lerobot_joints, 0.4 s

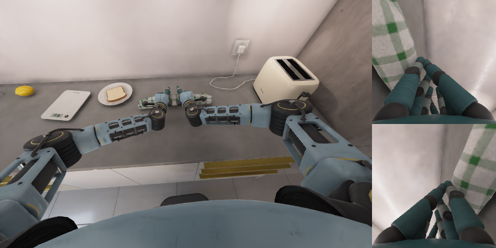R joints 69 27 -102 92 -20 -59 -73, 647 -47 89, 97 16 -19, -18 -3 -98, 0, tips 18 19 130, 19 28 141, -19 10 140, -19 -12 140. L joints 61 27 -91 91 -23 -58 -81, 647 44 89, 97 -14 -19, 18 -3 98, 0, tips 18 -17 130, 19 -27 141, -19 -11 139, -19 10 139. Torso joints 761. Base. Camera 125 -8 539, 56 -6 -83, -11 -99 0
{"right_j1.pos": 69.3, "right_j2.pos": 27.4, "right_j3.pos": -101.8, "right_j4.pos": 91.6, "right_j5.pos": -19.6, "right_j6.pos": -58.9, "right_j7.pos": -73.3, "right_grip.pos": 0, "right_thumb_x.pos": 18.2, "right_thumb_y.pos": 18.8, "right_thumb_z.pos": 129.5, "right_index_x.pos": 18.6, "right_index_y.pos": 27.9, "right_index_z.pos": 141.3, "right_middle_x.pos": -18.6, "right_middle_y.pos": 10.5, "right_middle_z.pos": 139.8, "right_ring_x.pos": -18.6, "right_ring_y.pos": -11.6, "right_ring_z.pos": 140.1, "left_j1.pos": 60.5, "left_j2.pos": 26.9, "left_j3.pos": -90.8, "left_j4.pos": 90.8, "left_j5.pos": -22.7, "left_j6.pos": -57.6, "left_j7.pos": -81.3, "left_grip.pos": 0, "left_thumb_x.pos": 18.0, "left_thumb_y.pos": -17.2, "left_thumb_z.pos": 130.3, "left_index_x.pos": 18.6, "left_index_y.pos": -26.5, "left_index_z.pos": 141.3, "left_middle_x.pos": -18.6, "left_middle_y.pos": -10.5, "left_middle_z.pos": 139.4, "left_ring_x.pos": -18.6, "left_ring_y.pos": 9.7, "left_ring_z.pos": 139.1, "t1.pos": 761.3, "forward.pos": 0.0, "left.pos": 0.0, "turn_left.pos": 0.0}

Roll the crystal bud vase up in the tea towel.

{"right_j1.pos": 69.3, "right_j2.pos": 25.2, "right_j3.pos": -101.2, "right_j4.pos": 85.6, "right_j5.pos": -19.6, "right_j6.pos": -55.0, "right_j7.pos": -72.3, "right_grip.pos": 0, "right_thumb_x.pos": 19.0, "right_thumb_y.pos": 35.6, "right_thumb_z.pos": 117.6, "right_index_x.pos": 18.6, "right_index_y.pos": -14.6, "right_index_z.pos": 130.3, "right_middle_x.pos": -18.6, "right_middle_y.pos": 10.3, "right_middle_z.pos": 139.3, "right_ring_x.pos": -18.6, "right_ring_y.pos": -11.8, "right_ring_z.pos": 139.9, "left_j1.pos": 61.0, "left_j2.pos": 24.8, "left_j3.pos": -90.3, "left_j4.pos": 85.1, "left_j5.pos": -22.7, "left_j6.pos": -54.1, "left_j7.pos": -80.3, "left_grip.pos": 0, "left_thumb_x.pos": 18.2, "left_thumb_y.pos": -33.4, "left_thumb_z.pos": 119.1, "left_index_x.pos": 18.6, "left_index_y.pos": 13.7, "left_index_z.pos": 130.3, "left_middle_x.pos": -18.6, "left_middle_y.pos": -10.2, "left_middle_z.pos": 139.5, "left_ring_x.pos": -18.6, "left_ring_y.pos": 9.7, "left_ring_z.pos": 139.1, "t1.pos": 761.2, "forward.pos": 0.0, "left.pos": 0.2, "turn_left.pos": 0.0}
